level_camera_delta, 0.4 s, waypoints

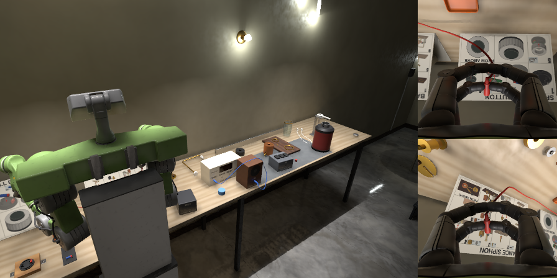R -419 842 1321, -28 95 15, -50 -1 -87, 0, tips 18 -4 131, 18 6 131, -18 10 129, -18 -11 129. L -908 819 1025, -22 91 36, -85 0 -53, 0, tips 18 6 129, 18 -4 129, -18 -11 129, -18 10 129. Base. Camera 1085, 0 45 89, 100 1 0

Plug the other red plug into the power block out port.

R586482553508549508501t500514490i500476482m500483489r500518489 L500500500498500499501t500489491i500518487m500518488r500482488 B500500500
